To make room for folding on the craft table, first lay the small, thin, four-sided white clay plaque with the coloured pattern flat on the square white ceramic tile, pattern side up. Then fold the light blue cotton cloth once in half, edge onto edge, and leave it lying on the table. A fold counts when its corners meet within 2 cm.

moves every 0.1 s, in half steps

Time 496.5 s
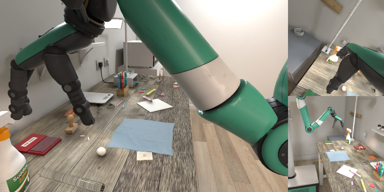C519 R458532331500600500402500520119t521486652i530630654m506630655

hold
Ri499500500m500498500
Ri497500500m500476498
Ri494500500m501446482
Ri493500499m502433454
Rm502450448
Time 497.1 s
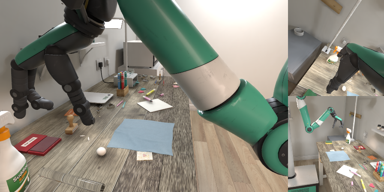C519 R458532331500600500402500520096t521486652i524628653m506577636

Rm502477462
Rm501494484
Rm501498492
Ri499499500m500500494
R504504505t500506501i499494500
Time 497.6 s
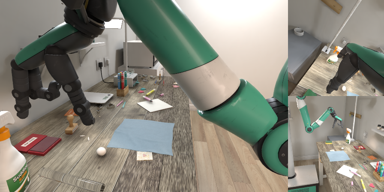C519 R458532331500600500402500520082t521486652i522623655m509554594

R509508512500498500500t500511501i499489500
R519518524t500513501i500491499
R532530538500496500500t500513500
R545542552500494500500t500512500i500495499
R554550564501492503500t500512499i500490496
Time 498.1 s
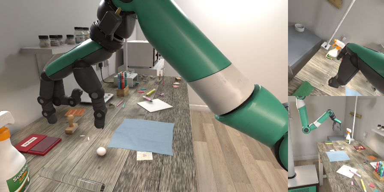C519 R467540341500600500401500516056t522506653i521610654m508554593

R558556568501492503500t500511495i501487491
R560558569500492500500t501512487i501491491
R559558571500492500500t501506492i501496492
R561558572502492501500t500500499i501498495
R561556572503492499500t500501497
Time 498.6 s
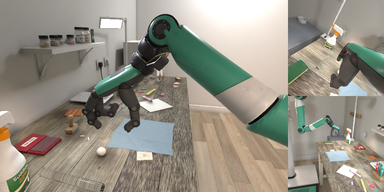C519 R483556361498600499400498507038t522517646i523596642m508554593

R559556571503492499500t501505491i501497494
R558558568501492498500t500503495i500500499
R559556571501492498500t500500499
R553550565503494499500
R546542554503494499500
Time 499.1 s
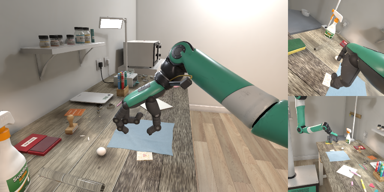C519 R499571379497600500400497500035t523520640i523596641m508554593

R534532539
R521522525501498498500
R511512513501498498500
hold
hold
R500500500
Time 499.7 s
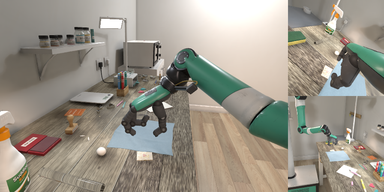C519 R503575384497600500400497498035t523520640i523596641m508554593

R500508500
R499522497
R499542493500498500500
R500556491
R502560492
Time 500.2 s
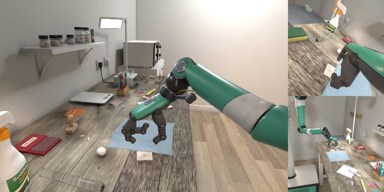C519 R503583383498600500400498497035t523520640i523596641m508554593

R501554494
R499538497
R498524499
R500516500
R500514500
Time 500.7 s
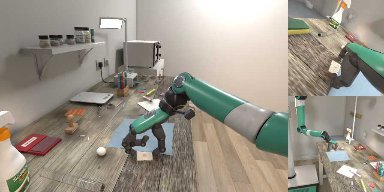C519 R503593383498600500400498497035t523520640i523596641m508554593

hold
hold
R500510500t501503496i501497496
R500514500t501505494i502495494
R498514499
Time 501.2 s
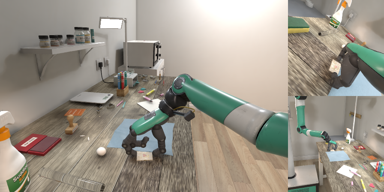C519 R503595383498600500400498497030t524523636i524593637m508554593

R498510499t501503497i501496498
Rt500502499i500496499
Rt500497503i500499500
Rt499500502i500497499m500500498
Rt499501502i500496499m500499496
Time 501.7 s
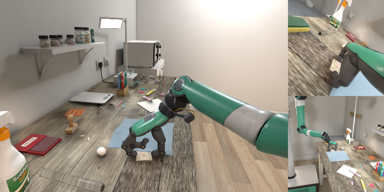C519 R503595383498600500400498497028t524524634i525591635m508554593

hold
Rt500504498i501495499m500500496
Rm500500496
R502498496m500500496
R501490494m500500496
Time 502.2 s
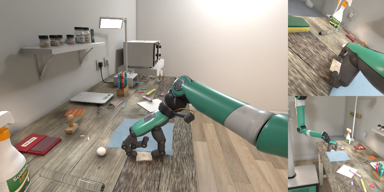C519 R503595383498600500400498497027t524525634i525591635m508554587

R499484493
R500482491m501500496
R501478494
R502476496m500501497
R500474500
